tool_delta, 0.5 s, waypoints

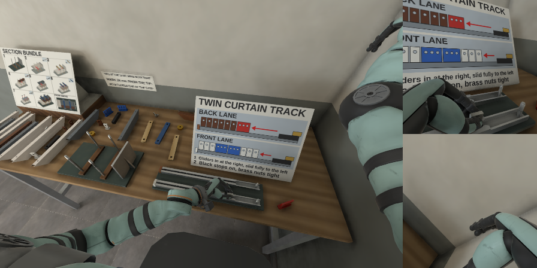R 477 182 439, 0 100 0, 20 0 98, 81, tips 13 -10 103, 18 89 104, 3 89 105. L 96 579 222, 77 61 -17, -23 1 -97, 1, tips 13 -31 104, 17 -45 105, 3 -45 105. Base. Head 12 46. Camera 623, -1 75 66, 100 1 0

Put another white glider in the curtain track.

R501500500500500500500 L500500500500500500508t500504500i500496500m500496500 B501500500 E501500
